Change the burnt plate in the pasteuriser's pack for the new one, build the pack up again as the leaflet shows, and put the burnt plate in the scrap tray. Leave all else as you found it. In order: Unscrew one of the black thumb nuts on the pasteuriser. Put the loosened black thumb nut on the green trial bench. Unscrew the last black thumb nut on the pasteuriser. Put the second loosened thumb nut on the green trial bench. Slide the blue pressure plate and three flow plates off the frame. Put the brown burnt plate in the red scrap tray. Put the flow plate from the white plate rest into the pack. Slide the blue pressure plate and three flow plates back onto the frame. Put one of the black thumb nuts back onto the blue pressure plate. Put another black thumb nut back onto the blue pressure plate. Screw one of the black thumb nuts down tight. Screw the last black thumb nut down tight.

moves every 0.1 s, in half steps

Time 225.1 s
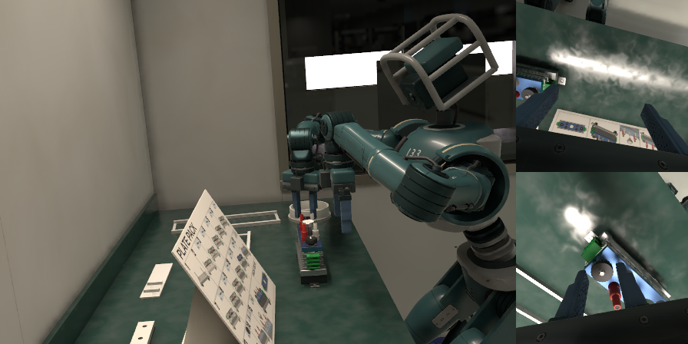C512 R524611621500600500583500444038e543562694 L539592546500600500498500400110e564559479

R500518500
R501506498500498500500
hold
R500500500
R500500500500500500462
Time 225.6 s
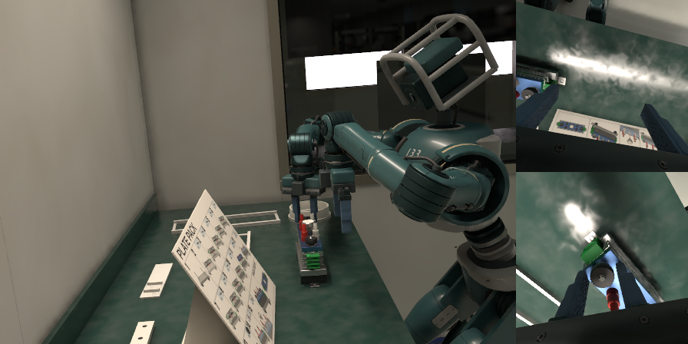C512 R524615620500600500588500453038e542563694 L539592546500600500498500400110e564559479

hold
hold
hold
R499500502500504500500
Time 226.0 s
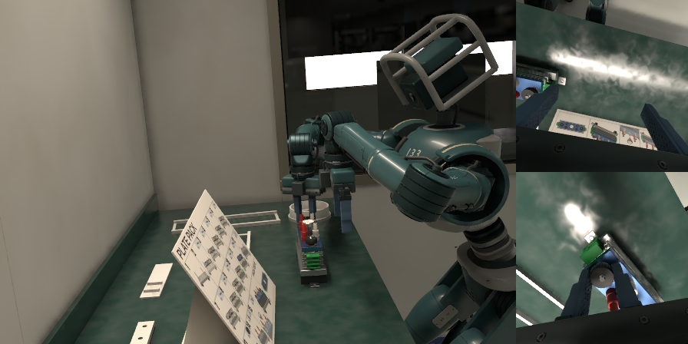C512 R524615620500600500588499453028e542563694 L539592546500600500498500400110e564559479

R499500502500516500500
R499500502502534501500
R499500502500566500500
R499500502500594500500e504486499
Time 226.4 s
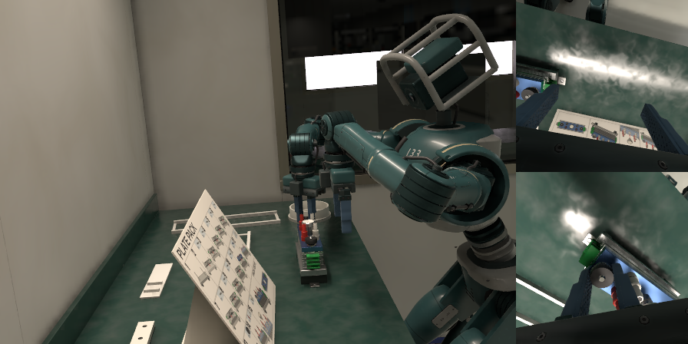C512 R524615621500600500571499430028e543563694 L539592546500600500498500400110e564559479

R499502502500606500500
R499502502500610500500
R499502502500610500500
R500500500500610500500e503480499
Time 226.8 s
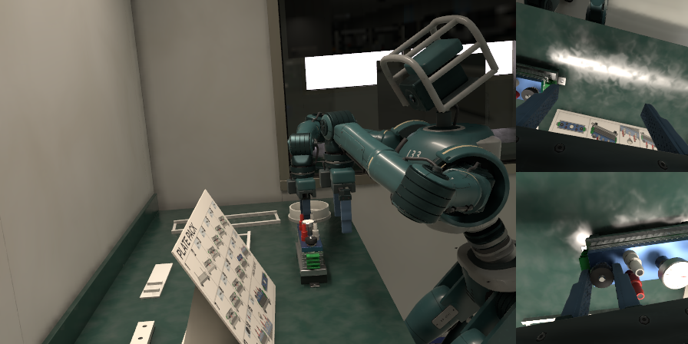C512 R524615621500600499497499400028e543560694 L539592546500600500498500400110e564560479

R502500501500608500500
R502500501500606500500
R500500500501608498500e505484497
R500500500501610498500
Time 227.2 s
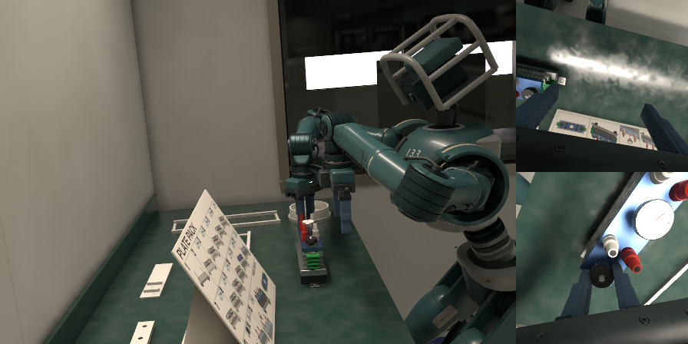C512 R524615621500600500432499427028e544556693 L539593546500600500498500400110e564560479

R500498500500608500500
R502498501500606500500
R502498501500606500500e506478496
R500498500500608500500
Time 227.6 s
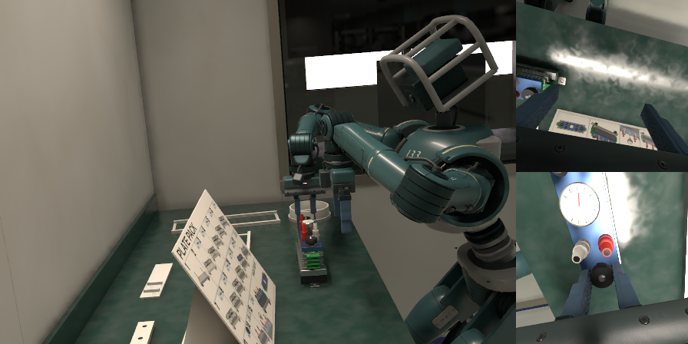C512 R525615621500600500401500511028e545553693 L539592546500600500498500400110e564560479

R500498500500608500500
R500498500500608500500
R500498500500608500500e506476494
R500498500500610500500
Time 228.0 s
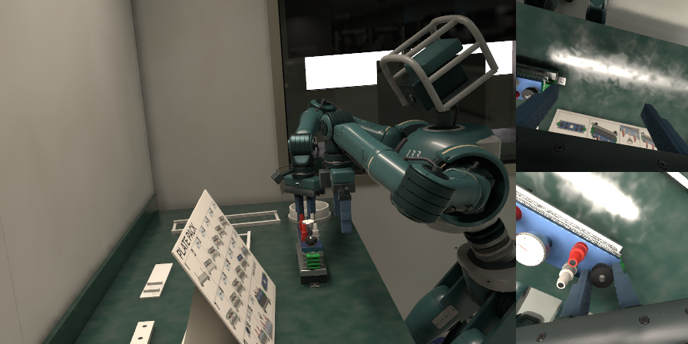C512 R525615621499600500440500580028e546549692 L539592546500600500498500400110e564560479

R500498500500608500500
R500498500500608500500
R500498500500610500500e509474492
R500498500500610500500
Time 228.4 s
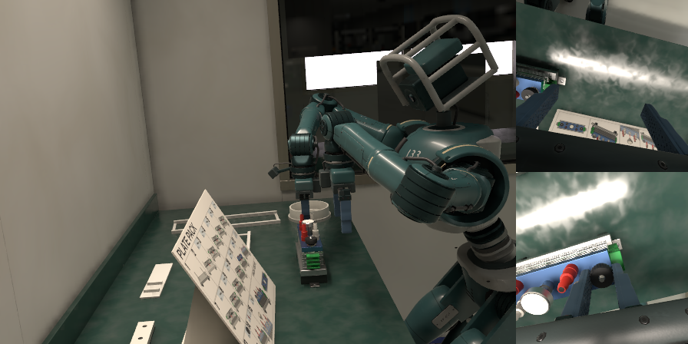C512 R525615620500600500519500598028e548544690 L539592546500600500498500400110e564560479

R500498500500610500500
R500498500500608500500e511474491
R500498500500606500500
R499498502500604500500
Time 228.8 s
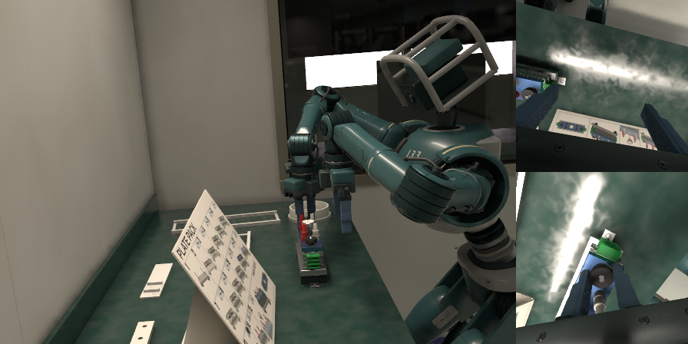C512 R524615620500600501585500553028e550539688 L539592546500600500498500400110e564560479

R499498502500578500500
R499498502500548500500
R499498502500524500500
hold
